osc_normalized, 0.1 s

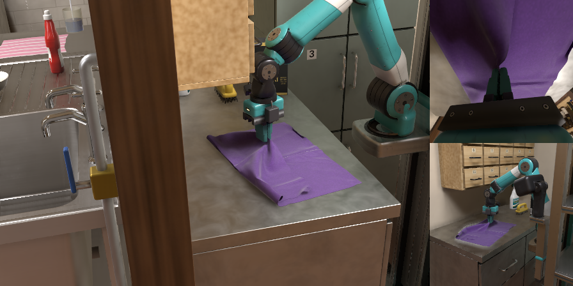R 619 -61 51, 0 -1 -100, -95 -30 0, 2. Camera 995 1170 690, -17 -87 -46, -97 22 -5

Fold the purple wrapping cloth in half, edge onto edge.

[0.000, 0.000, 0.000, 0.000, 0.000, 0.000, 0.94]
